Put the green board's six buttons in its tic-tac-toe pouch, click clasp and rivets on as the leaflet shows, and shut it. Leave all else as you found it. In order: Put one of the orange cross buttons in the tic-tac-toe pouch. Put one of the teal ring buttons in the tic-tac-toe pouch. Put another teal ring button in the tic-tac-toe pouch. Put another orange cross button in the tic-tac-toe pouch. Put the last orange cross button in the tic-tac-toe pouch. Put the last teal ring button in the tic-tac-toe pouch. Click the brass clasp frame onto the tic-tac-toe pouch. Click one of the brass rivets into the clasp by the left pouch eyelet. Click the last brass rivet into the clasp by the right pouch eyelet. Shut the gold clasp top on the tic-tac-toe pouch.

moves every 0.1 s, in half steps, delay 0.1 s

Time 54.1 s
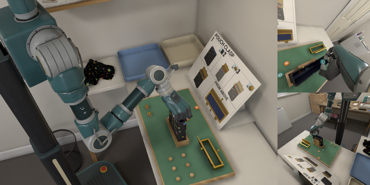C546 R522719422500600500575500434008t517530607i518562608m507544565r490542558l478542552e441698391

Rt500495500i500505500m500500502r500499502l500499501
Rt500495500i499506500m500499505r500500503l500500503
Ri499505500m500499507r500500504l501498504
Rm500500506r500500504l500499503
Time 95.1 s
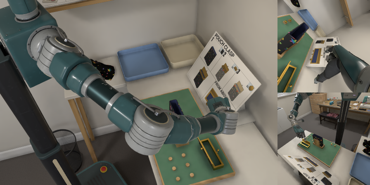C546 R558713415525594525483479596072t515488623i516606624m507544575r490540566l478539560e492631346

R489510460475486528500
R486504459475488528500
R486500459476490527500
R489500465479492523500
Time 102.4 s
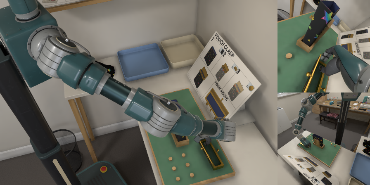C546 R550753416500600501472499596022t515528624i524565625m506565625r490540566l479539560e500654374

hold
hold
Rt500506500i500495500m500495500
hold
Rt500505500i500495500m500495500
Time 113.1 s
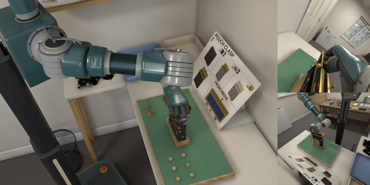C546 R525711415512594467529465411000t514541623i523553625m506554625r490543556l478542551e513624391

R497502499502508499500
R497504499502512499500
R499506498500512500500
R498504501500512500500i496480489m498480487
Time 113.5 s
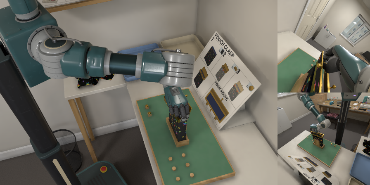C546 R525712415511594467524465409000t514541623i523553625m506554625r490543556l478542551e513625392

R499502498502512499500
R497502499502510499500
R497502499502506499500
R498500501500504500500
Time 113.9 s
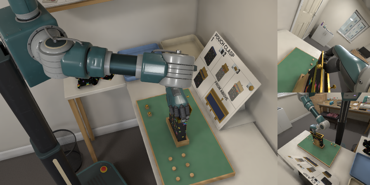C546 R525713415509594467517466408000t514541623i523552624m506554625r490543556l478542551e513626392

hold
hold
hold
R496500500
R497502499502502499500t504536479i495481490m498479486
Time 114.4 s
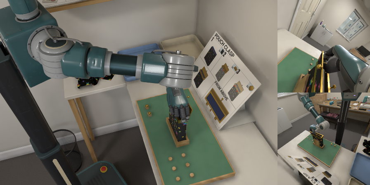C546 R525713415508594466515466407000t514541623i523552624m507554625r490543556l478542551e513626392

R498504501
R498502501500504500500
R497502504
R499502503500502500500
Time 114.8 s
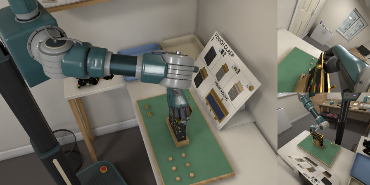C546 R525714415508594467514466407000t514541623i525552624m506554625r490543556l478542551e513627392

hold
hold
hold
R495498498t505536479i494482490
R495498498502502499500
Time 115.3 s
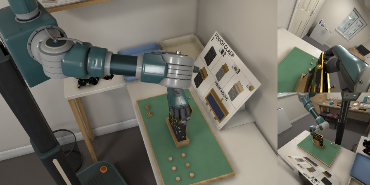C546 R526714415507594467513466407000t514541623i525552624m506554625r490543556l478542551e513627393

R495498498
hold
R497500502
R497502502
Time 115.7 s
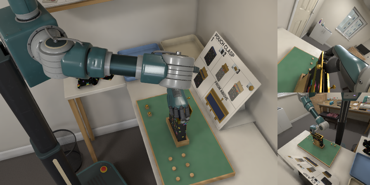C546 R525714415507594467512466407000t514541623i525552624m506554625r490543556l478542551e513627392

R497502502498500501500
R497502499
R497502499497500499500
R497502499
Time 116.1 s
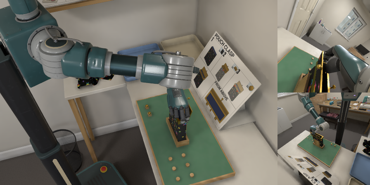C546 R525715415507594466512466407000t514541623i525552624m506554625r490543556l478542551e513628393

hold
hold
Rt504529486i495486493m499484490
Rt501510496i498495498m500494497
Rt500499500i502500500m501500500
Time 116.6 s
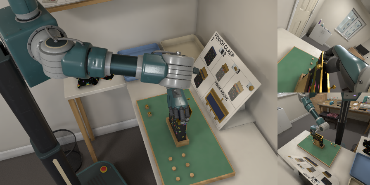C546 R525715415507594465512465407000t514541623i523553624m506554625r490543556l478542551e513628393

Rt501499500i503501500m500501500
Rt500499500i501502500m500502500
Rt500499500i501502500m499502500
Rt500496500i501505500m500506500r500499501l500499501
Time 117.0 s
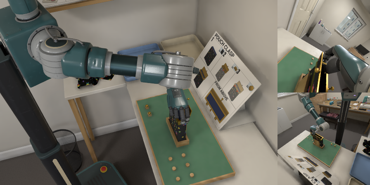C546 R525715415507594466512465407003t514537624i524554625m506556625r490543556l478542551e513628393

Rt501490500i500510500m500510500r500499502l500499504
Rt501489500i499509501r500498506l500499503
Rt501493500i499506501r500499504l501499505
Rt500498500r500497504l501499504
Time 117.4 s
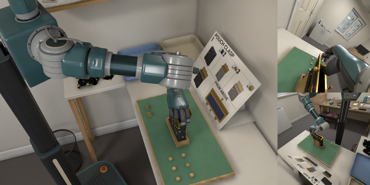C546 R525715415507594466512465407021t515528624i524563625m506565625r490542559l478540554e513628393

Rt500501500i500501500r500498503l501499504
Ri500501500r500499503l500500502
hold
Rl500500501
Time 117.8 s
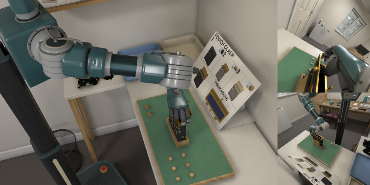C546 R525715415507594466512465407024t515527624i524566625m506566625r490539564l478539559e513628393

Rr500501501
Rr500501501
Rr500501501
R498494501t500494500i500507500m500506500
R498486501t500488500i500512500m500512500
R498476501t500484500i500516500m500516500
R497472499t500483500i500517500m500517500
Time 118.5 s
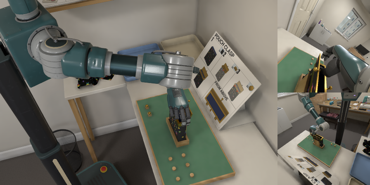C546 R526714415507594466512465407036t515521624i524573626m506572625r490540566l478539560e513628393

R497472502t500482500i500517500m500517500
R496474505503498501500t500482500i500517500m500517500
R493480508505498502500t500483499i500513500m500517500
R492486511508498502500i500508499
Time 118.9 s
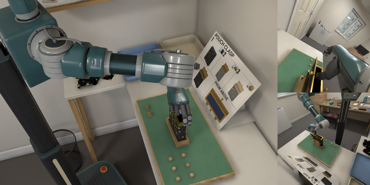C546 R525709415507594466512466407081t515499624i524596626m506595626r490540566l478539560e513625391

R493492516511496503500i500505499
R494496517514496504500
R494498517516496505500
R493498516515496506500
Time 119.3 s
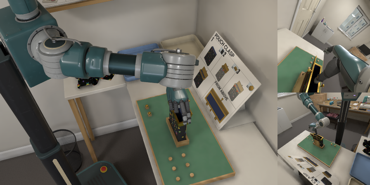C546 R525707418506596474515473405096t515488623i524605625m506606625r490540566l478539560e513623389

R491498517514496504500
R492498518514494504500
R493498520515494503500
R492500518514496504500
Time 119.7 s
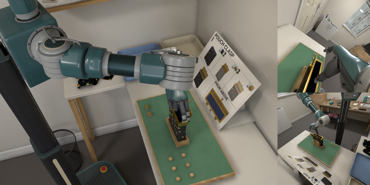C546 R524707422503599484519483403096t515488623i524606624m506606625r490540566l478539560e513622386

R492504518514498504500
R491508521514498504500
R490510524513496502500
R489510522508496502500
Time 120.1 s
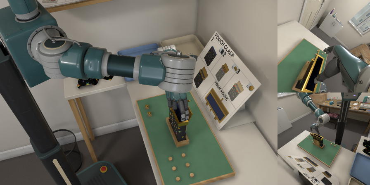C546 R523708426501600494521493403096t515488623i524606624m506606625r490540566l478539560e512622385

R491508517507498501500
R493506513505500502500
R495504507
R496500505503500501500
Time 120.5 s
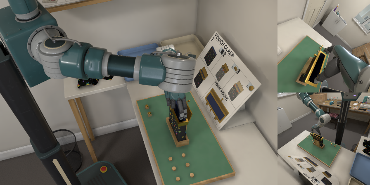C546 R521710430500600499523499403096t515488623i524606624m506606625r490540566l478539560e513623385

hold
hold
hold
hold
Rt500497499i499504498m500502499r500500501
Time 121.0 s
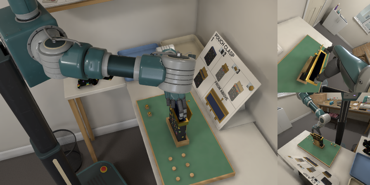C546 R521710431500600500523500403096t515488623i524606624m506606625r490540566l478539560e512623385

Rt499489495i498513494m499509496r499501515l501499504
Rt499482489i498520487m499516490r497523541l499507529
Rt503480486i498517487m498515489r496566544l494540545
Rt503486488i499512489m498514488r498580523l488577524
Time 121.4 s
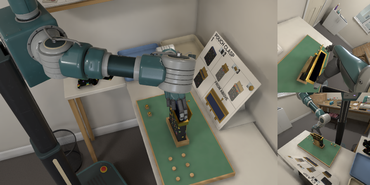C546 R521710431500600500523500403096t514473615i522621615m505618618r488551598l479540580e512623385

Rt501493493i499506494m499510492r501560499l490573496
Rt497498497r501529490l497542481
Rt498500499r500513493l501515486
R498500501t499503502i500496503m500497503r500500502l504497503
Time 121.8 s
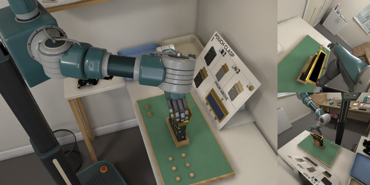C546 R521710431500600500523500403096t515464606i521630607m504630609r487626607l468621589e512623385

R498502501t500508508i500490508m500491508r500490508l503490510
Rt500511509i500488510m500487510r500487510l502495505
R496502500t500510508i500488509m500487509r500494504l501495504
R497504502t501508505i500494504m500494504r500495503
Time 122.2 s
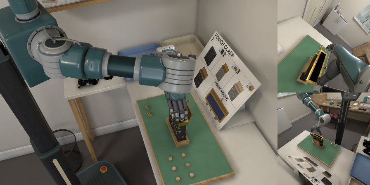C546 R521711431500600500523500403096t515473614i521619616m504619618r487618615l472614595e512623385

R497504502t500505503i500496502m500497502r500497502l500498502
R498504501t500502501i500497501m500498500
R497504499t500508502i500489504m500493502
R497504499t500497498i500500501m500499500
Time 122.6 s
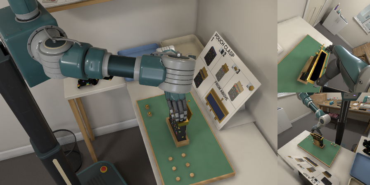C546 R521712431500600500523500403096t515480619i521613620m504614621r488615617l472612597e513623386

R497504502t500502500i500501499
R497504502t500514504i500496501m500498501
R497504502t500501501i500501500m500501500
R497502499t500505502i500497502m500499501
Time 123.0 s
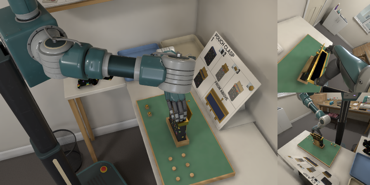C546 R521713431500600500523500403096t515489621i521608621m504611622r488615617l472612597e513624386

Rt500491497i500505498m500503499
R497500499
hold
hold
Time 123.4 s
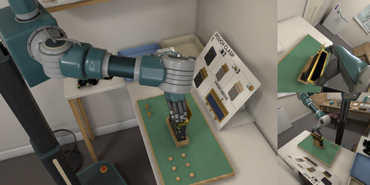C546 R521713431500600500523500403096t515481619i521613620m504614621r488615617l472612597e512624386

hold
R497502502
R497506502
R497510502
R497510499
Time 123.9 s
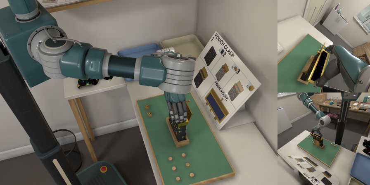C546 R521714431500600500523500403096t515480619i521613620m504614621r488615617l472612597e513625387

R497508499
R496506500
R497504502
R497504502
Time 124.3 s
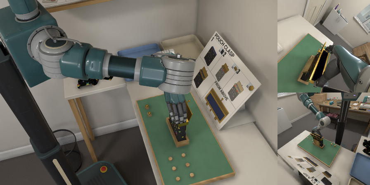C546 R521716431500600500523500403096t515480619i521613620m504614620r488615617l472612597e512626387

R497504502m500499501
R497506502
R498508501
R497508499
